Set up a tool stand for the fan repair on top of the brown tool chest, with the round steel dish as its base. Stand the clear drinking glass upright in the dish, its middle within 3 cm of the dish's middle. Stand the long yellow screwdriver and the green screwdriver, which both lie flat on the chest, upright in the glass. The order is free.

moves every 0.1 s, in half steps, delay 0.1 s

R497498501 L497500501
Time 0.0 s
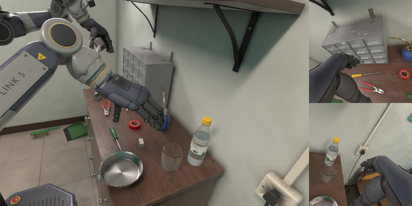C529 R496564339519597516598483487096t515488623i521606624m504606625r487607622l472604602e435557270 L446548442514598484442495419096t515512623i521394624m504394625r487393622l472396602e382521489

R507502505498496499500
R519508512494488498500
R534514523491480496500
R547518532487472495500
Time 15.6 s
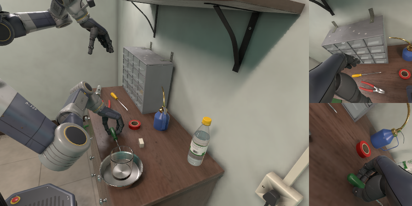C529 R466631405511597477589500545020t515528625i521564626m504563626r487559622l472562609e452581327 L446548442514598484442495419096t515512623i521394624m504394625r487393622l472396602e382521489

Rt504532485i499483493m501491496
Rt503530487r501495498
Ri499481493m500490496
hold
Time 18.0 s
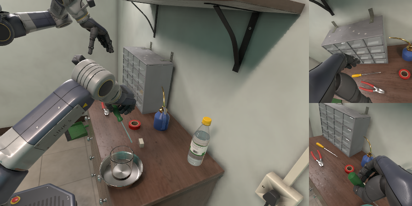C529 R474577370471588538562487577015t515533623i520563625m504562625r488555620l473558609e430580281 L446548442514598484442495419096t515512623i521394624m504394625r487393622l472396602e382521489

R479486429528480516500
R477492434524482514500e465518496
R477498445519484512500e474510496
R483502458513488510500m500490496r500498499
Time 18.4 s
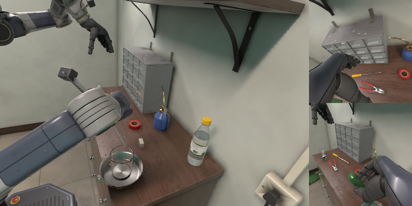C529 R469574356457575550553477582015t515532624i520563625m504562625r488555621l473558609e421585280 L446548442514598484442495419096t515512623i521394624m504394625r487393622l472396602e382521489

R488502471510492508500
R491500485
hold
R497500501500498500500
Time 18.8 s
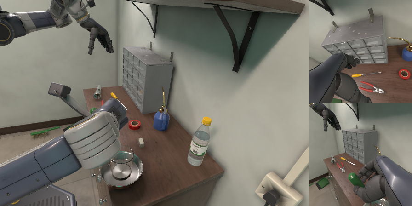C529 R467574350451570552550474582015t515532624i520563625m503561625r488555620l473558609e419586280 L446548442514598484442495419096t515512623i521394624m504394625r487393622l472396602e382521489

hold
R497498501
hold
R497498503500498494500
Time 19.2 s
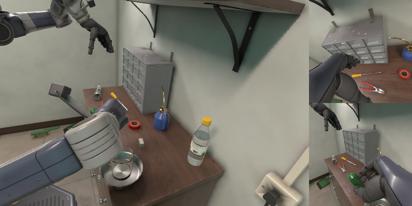C529 R467574350450570552550474583015t515532624i520563625m503561625r488555620l473558609e419586280 L446548442514598484442495419096t515512623i521394624m504394625r487393622l472396602e382521489

R498502504500494489500
R504520502499494491500
R509542499500498494500
R512552498
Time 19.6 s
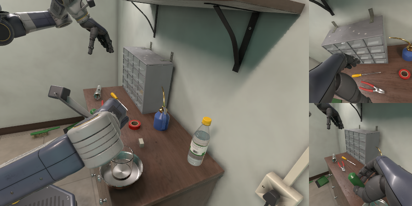C529 R468578351453573550545471584015t515532624i520563625m503561625r488555620l473558609e419588282 L446548442514598484442495419096t515512623i521394624m504394625r487393622l472396602e382521489

R513554499e494510510
R513554499
R514554497
R512546498
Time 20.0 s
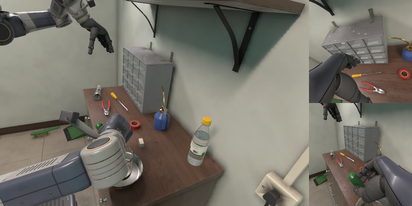C529 R471588350453573551545470584015t515532624i520563625m503561625r488555620l473558609e417590284 L446548442514598484442495419096t515512623i521394624m504394625r487393622l472396602e382521489

R509536499
R506526500t501529488m501492497
R504520502
R500510500
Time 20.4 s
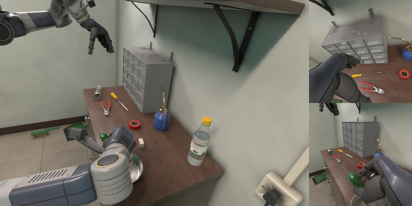C529 R474598350453573551545470584015t515532624i520563625m503561625r488555620l473558609e417592286 L446548442514598484442495419096t515512623i521394624m504394625r487393622l472396602e382521489

hold
hold
Rt500515495i501490497m501496498r500499500 L499516513504502502500t500492501i500508501m500508500r500509500l500506503e484494507
Rt501500500i500500501m500499500r500499500 L501534529505506504500t500489501i500512501m500512500r500512500l500509505e468486511
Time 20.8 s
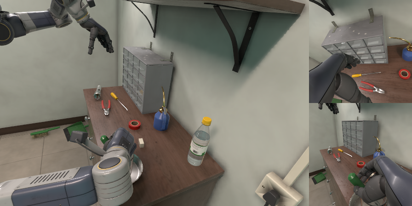C529 R474599350454573551545470584015t514532624i520563625m503561625r488555620l473558609e417593287 L446548442513598485442495419096t515512623i521395624m504394625r487393622l472396602e380521490

Rt500499500i500502500m500501500r500502500l500502500 L503552545508508506500t500488501i500513501m500512500r500512500e456488517
Rt500498500i499503500m500503500r500503500l500503500 L504566554510510506500t500488500i500511500m500512500r500512500l501506503e456498517
Rt500497500i499503500m500504500r500505500l500505500 L504572558511510509500t500498500i500500499m500501500r500506500l501505502e465516516
R501496498t500492500i500507500m500508500r500513501l500508500 L505574561511510509500t500488500i500505500m500503500r500506500l501507502e472530515
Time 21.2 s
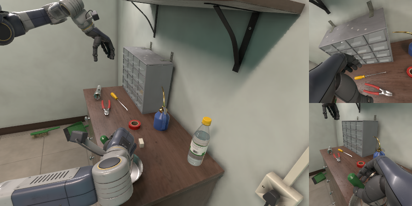C529 R474599350454573551545470584020t515529624i520566626m504564625r487557620l473561609e417593286 L447561453507599491437497423070t515496624i521411626m504410625r488410622l472406607e372521493

R510480487499500497500t500485500i501515500m500515500r500517501l500515501 L505574561511510509500t500496500i500503500m500504500l500502501e477542514
R521462476497500497500i501511499l500513500 L505574561511512509500t500496500i500506500m500505500r500503500l500503500e480546511
R530444465495504491500i501506500r500512500l500512499 L505574561514512508500m500505500r500502500
R536432461491506485500l500508499e531452465 L505576561514510508500t501485499i500507500
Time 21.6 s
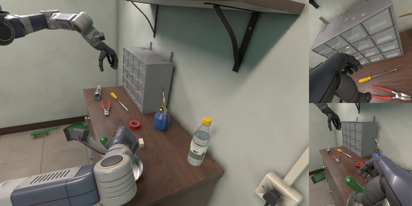C529 R478593347455574550545470584048t514516624i520579625m504578625r487574621l473576610e421588283 L449578467499600499430499429062t515491625i521415625m504413625r488414622l473412609e367530496

R534428464485508479500 L505576561511510509500t500499500i500501500
R530430469480510475500t501500500l500502500 L506574559511512509500t500503500i500499500
R528434473479512472500 L504574558512512507500e496522500
R528436473480512470500 L503576557512510507500
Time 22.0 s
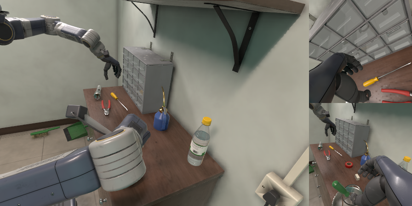C529 R487578338473587542546473585050t515514624i521579626m504579625r487580621l473582609e426577276 L450595480492599509424499435058t515489625i521417625m504416625r488415622l473413609e365536497

R528436473482512471500 L500576552512508507500
R528434473482512471500e514450476 L499576545510508506500
R528436473480510470500e512450477 L496570535508508506500
R528436473480510470500e512450481 L494562526507506503500
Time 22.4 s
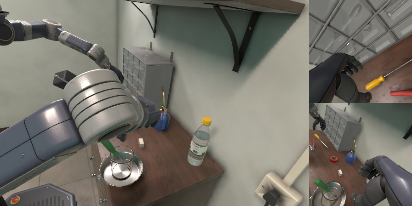C529 R495564332497595530548475584050t515514624i521579626m504579625r487580621l473582609e429566270 L450613492486597518420499440060t515491625i521416625m504416625r488415622l473413609e365543496

R528436473480512470500e511452483 L494548515504504502500
R528438473480512470500e511452485 L494532508502502501500
R528438475480512470500 L496514505
R528440475482512471500
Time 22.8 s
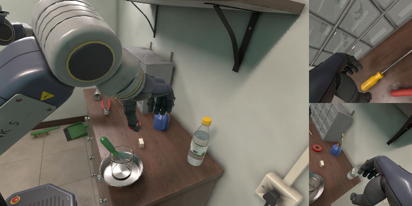C529 R503550325521597514550478584050t515514624i521579626m504579625r487580621l473582609e431556267 L449622495485597521418500443060t515491625i521416625m504416625r488415622l473413609e365546496

R524446478482510475500
R523454481485508479500
R516466487490506483500
R508476490492504488500
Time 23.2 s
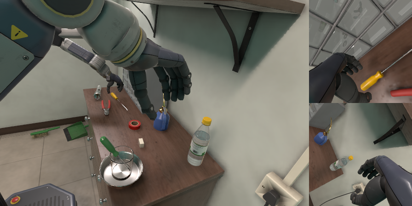C529 R509540320537593501552479583050t515514624i521579626m504579625r487580621l473582609e433550266 L449622495485597521418500443060t515491625i521416625m504416625r488415622l473413609e365546496

R502486494
R499494497499502497500
hold
hold
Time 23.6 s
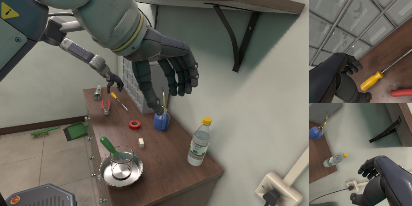C529 R510537319542591496552479583050t515514624i521579626m504579625r487580621l473582609e433548266 L449622495485597521418500443060t515491625i521416625m504416625r488415622l473413609e365546496

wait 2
R497500501
hold
R496500500
hold
L496498500
hold
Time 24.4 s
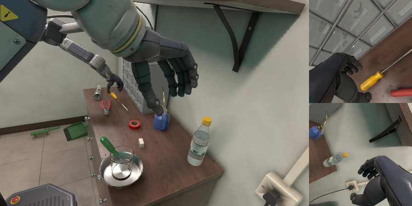C529 R510537319542591496553479582050t515514624i521579626m504579625r487580621l473582609e433549266 L449622495485597521418500443060t515491625i521416625m504416625r488415622l473413609e364546496

L497506501t500495500i500505500m500505500r500505500l500506500
L497520503
L496530505i500505500m500505500r500505500l500506500
L495534507502502501500t500501500i500501500m500501500r500503500e506514496
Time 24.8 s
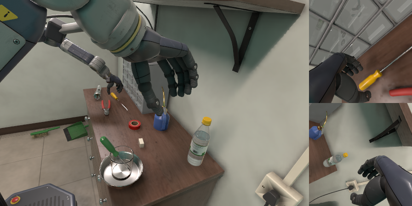C529 R510537319542591496553479582050t515514624i521579626m504579625r487580621l473582609e433549266 L449626496485597521418500442051t515486625i521421625m504421625r488420622l473419609e364549495

L495530502t500492499i500504499m500502499e506510496
L497520501t500498500i500501500m500502500
L497512501t500493499i500504500m500503500
Lt500501500i500499500m500501500
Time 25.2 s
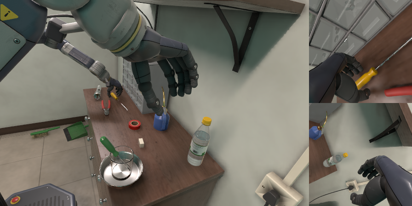C529 R510537319542591496553479582050t515514624i521579626m504579625r487580621l473582609e432549266 L449631496485596522418500443044t515482624i521423625m504423625r488422622l473420609e365551495

Li500499500
Lm500499500
hold
Lt500492500i500507500m500508500r500509500l500509500
Lt500488500i500511500m500512500r500512500l500513500
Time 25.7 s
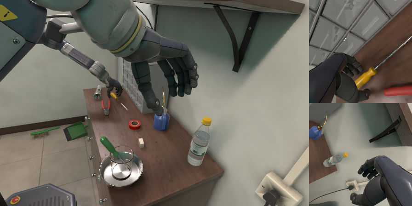C529 R510537319542591496552479582050t515514624i521579626m504579625r487580621l473582609e432549266 L448631496485596522418500443045t515483624i521423625m504423625r488422622l473420609e365551495

Lt500489500i500511500m500512500r500512500l500512500
Lt500490500i500511500m500512500r500512500l500512500
Lt500491500i500510500m500505500r500505500l500505500
Lt500497499i500501499m500501499r500504500l500503500
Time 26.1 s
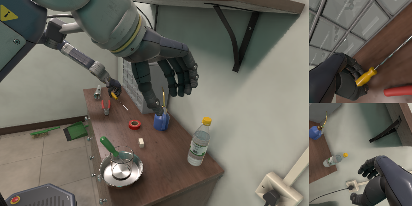C529 R510537319542591496553479582050t515514624i521579626m504579625r487580621l473582609e433549266 L449631496485596522418500443020t515471625i521436626m504437626r488438622l472437609e365551495

Lt501484494i500506497m500503497
Lt503472488i499512495m500507496
Lt502478491i499511496m500507497
Lt501480493i500512497m500508498r500502500l500501500
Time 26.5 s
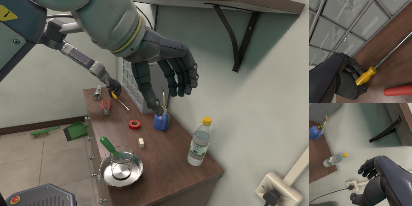C529 R510537319542591496552479582050t515514624i521579626m504579625r487580621l473582609e433549266 L448631496485596522418500443017t516468623i521435625m504436625r488440622l472438609e365551495

hold
Li500513496
Lt501477491i499515495m501509497
L498488499r500503499
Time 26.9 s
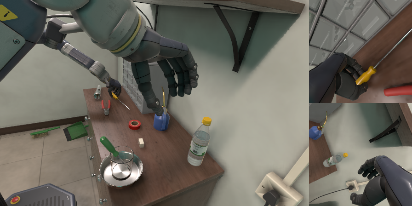C529 R510537319542591496552479582050t515514624i521579626m504579625r487580621l473582609e433549266 L448631496485596522418500443017t516468624i521435625m503437625r487441622l472439609e365551495

L499464497t501480493i499513496m501508497r500502499
L508440486503504497500i500512496
L517426468508512497500e514462503
L528426447511518494500e529460499
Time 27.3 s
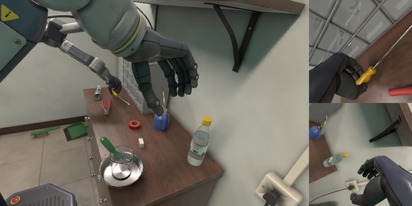C529 R510537319542591496553479582050t515514624i521579626m504579625r487580621l473582609e432549266 L449624495486596523417501444015t516467623i521436625m504438625r488443621l472439609e364548495

L540434430516522493500e542470493
L543442421518526494500e550476488
L546444419518528492500e554474483
L546444419516528492500e553476481
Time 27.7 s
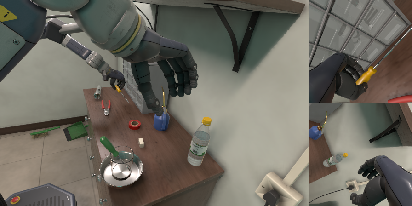C529 R510537319542591496553479582050t515514624i521579626m504579625r487580621l473582609e433549266 L460608479497593537408512462015t516467623i521436625m504438625r487443621l472439609e376539493

L543444421516526492500e558478474
Re497492497 L543444421518526492500e557476471
L543444421518528492500e557474467
L543446422518528492500e553476466
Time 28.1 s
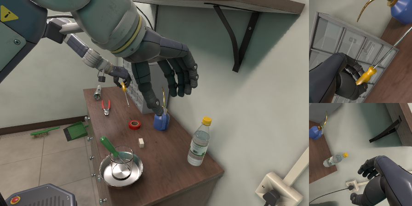C529 R510537319542591496553479582050t515514624i521579626m504579625r487580621l473582609e432548265 L471595462511587549403521485015t516467623i521436625m504438625r487443621l472439609e388533487

L543446422516526492500e549476466
L543446421516526492500e548472461
R497498501 L543446421518528492500
L542448420518528492500
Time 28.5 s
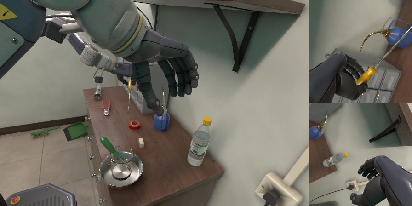C529 R510537319542591496553479582050t515514624i521579626m504579625r487580621l473582609e432548265 L482583444527578556404527508015t516467623i521436625m504438625r487443621l472439609e399527478

L538450418518530492500e540478456
L537456416519530490500t502478492i499514495r500501500e539478453
L534460417519530490500t502480493i499513496e533480455
L530466415519532490500t501482493i499512496e532486455
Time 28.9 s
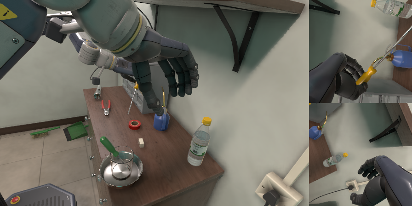C529 R510537319542591496552479582050t515514624i521579626m504579625r487580621l473582609e432548265 L491573428542569559409529530015t516467623i521436625m504438625r487443621l472439609e406524471

L528468416519532490500t501480493i499513496r500499500e529490456
L523474417519530490500t502477491i499515495m500508497e527492455
L521480418519530490500t502474489i499516494m500509496e522490457
L518482419519530490500t503472488i500517494r500501499
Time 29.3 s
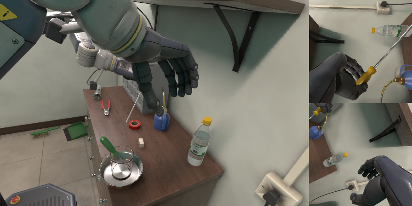C529 R510537319542591496553479582050t515514624i521579626m504579625r487580621l473582609e432548265 L499566406562555556423528558015t516467623i521436625m504438625r487443621l472439609e413520459

L516486418519530490500t502474490m501510497r500503499l500502500
L514490417521532491500t502471488i499519493m501510496e519498460
L511496420520532493500e517496459
L509496419518530492500r500501500e516502461
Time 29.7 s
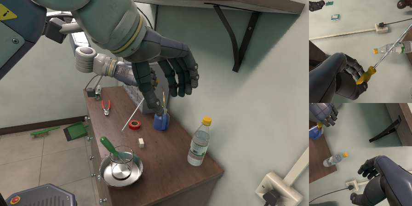C529 R510537319542591496552479582050t515514624i521579626m504579625r487580621l473582609e432548265 L504563387577542547441521578014t516467623i521436625m504439625r487445620l472441609e417519450

L507500419519530490500i500519493r500501500e515504459
L507500419519532490500e513504458
L508500421519532490500e512508460
L506500427518528492500e510504461
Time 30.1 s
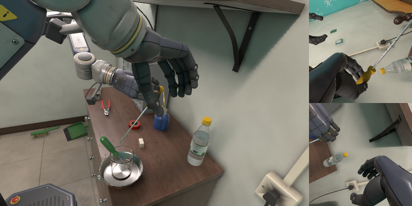C529 R510537319542591496553479582050t515514624i521579626m504579625r487580621l473582609e432548265 L508563368589531533462511592014t516467624i521436625m504439625r487446620l472441609e420520440

L505500435516524493500e508506464
L504498448511520494500e506504470
L502500464508516497500
L500498478505510498500t502474489i499517494m500509497
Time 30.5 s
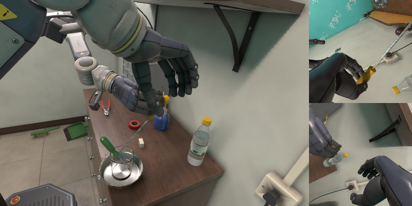C529 R510537319542591496552479582050t515514624i521579626m504579625r487580621l473582609e432548265 L510563354595523520479502598014t516467624i521437625m504439625r487446620l472441609e422520433

L499498493t501481493i499514496m500507498
Lr500499500
hold
Li500514495
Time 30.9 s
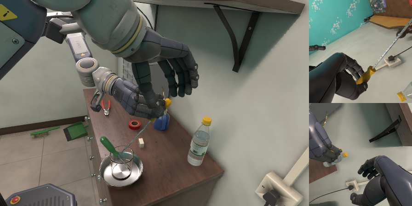C529 R510537319542591496552479582050t515514624i521579626m504579625r487580621l473582609e432548265 L510563352596523518482500598015t516467624i520436625m504439625r487446620l472441609e422520433

hold
hold
hold
L495498502
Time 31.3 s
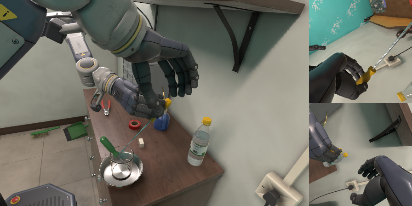C529 R510537319542591496553479582050t515514624i521579626m504579625r487580621l473582609e432548265 L510563352596523518482500598015t515468624i521437625m504439625r487445620l472441609e422520433

hold
hold
hold
L497496501505502493500
L498498499509502489500
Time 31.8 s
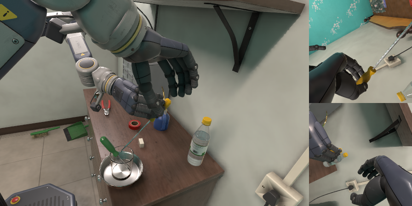C529 R510537319542591496553479582050t515514624i521579626m504579625r487580621l473582609e432548265 L510563352596522518482500598015t515468624i521437625m504439625r487445620l472441609e422521433

L492518499508502490500
L487536499506502492500
L486548498
L483554499e504540495
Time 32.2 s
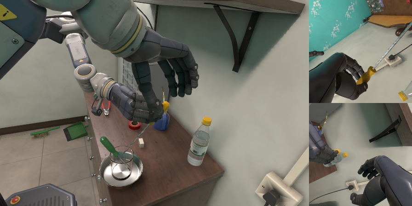C529 R510537319542591496553479582050t515514624i521579626m504579625r487580621l473582609e432548265 L509568352597514517483496598015t515468624i521437625m504439625r487445620l472441609e423528433

L481556499e504538491
L482556497
L486548498
L487540501
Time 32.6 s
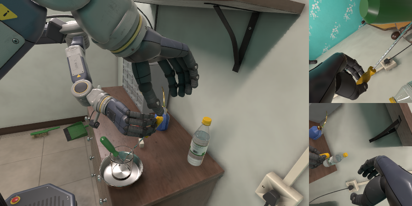C529 R510537319542591496553479582050t515514624i521579626m504579625r487580621l473582609e432548265 L505581351597514517483496598015t515468624i521437625m504439625r487445620l472441609e423537432

L489528500
L491518501
L494510500
hold
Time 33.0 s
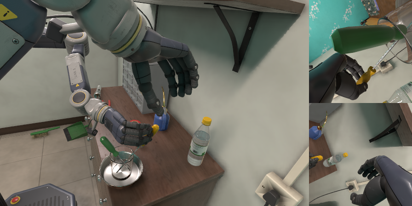C529 R510537319542591496553479582050t515514624i521579626m504579625r487580621l473582609e432548265 L504587351597514517483496598015t515468624i521437625m504439625r487445620l472441609e423541432

hold
hold
Lt500490497i500507498m500504499
Lt499500500i500501500m500501500
Lt500501500i500498500m500498500r500498500l500498500
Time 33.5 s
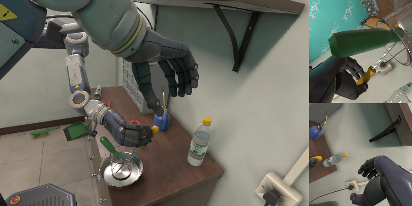C529 R510537319542591496553479582050t515514624i521579626m504579625r487580621l473582609e432548265 L504587351597514517483496598016t515469624i521437625m504439625r487445620l472441609e423541432

Lt500502500i500497500m500497500r500497500l500497500
Lt500503500i500496500m500496500r500495500l500495500
Lt500508500i500492500m500491500r500487501l499488500
Lt500515500i500485500m500484500r500481501l498481500
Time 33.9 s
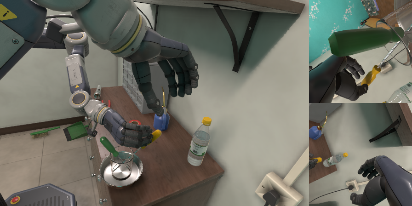C529 R510537319542591496553479582050t515514624i521579626m504579625r487580621l473582609e432548265 L504587351597514517483496598023t515472624i521433625m504435625r487441620l472437609e423541432

Lt500519500i500482500m500483500r500477501l500481501
Lt500514500i500488500m500486500r500484500
Li500495500r500491500l502495500
Ll501496499
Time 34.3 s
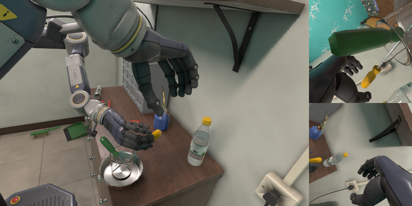C529 R510537319542591496553479582050t515514624i521579626m504579625r487580621l473582609e432548265 L504587351597514517483496598060t515490624i521415625m503416625r487416621l472416610e423541432

hold
Lr500499500
hold
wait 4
L485496500
